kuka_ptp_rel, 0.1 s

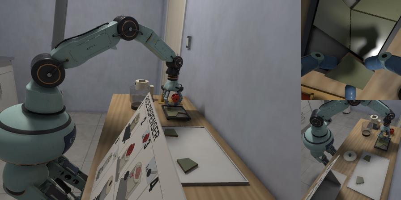R joints -27 45 69 -9 58 -143, 531 275 36, 0 -5 -100, -100 9 0, 47, tips 0 -31 136, 28 15 133, -28 15 133. Torso joints 215. Base. Camera 322 -802 419, 8 95 -32, 100 -6 7

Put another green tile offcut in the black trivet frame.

GRIP(31.9)
